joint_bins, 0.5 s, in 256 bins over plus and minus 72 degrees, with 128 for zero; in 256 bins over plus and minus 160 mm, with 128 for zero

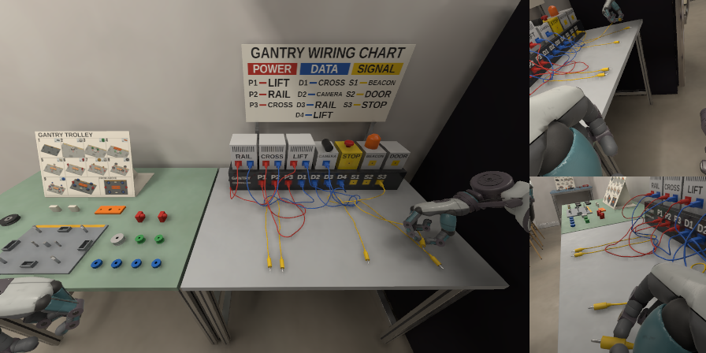R joints 82 76 -74 81 136 -82 -52, 551 -496 80, -51 32 -80, 53 85 0, 0, tips 25 42 133, 28 69 136, 8 56 78. L joints 105 115 -97 134 122 -61 -49, 301 409 144, -22 -14 -97, -51 86 0, 12, tips 24 -35 133, 26 -81 136, 9 -54 93. Torso joints 477. Base. Head 0 37. Camera 205 0 603, 80 0 -60, 0 -100 0

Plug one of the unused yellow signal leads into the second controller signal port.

127 132 130 132 131 138 138 0 128 128 128 128 128 128 128 128 128 128 128 128 128 128 128 128 26 128 128 128 128 128 128 128 128 128 128 128 128 128 128 128
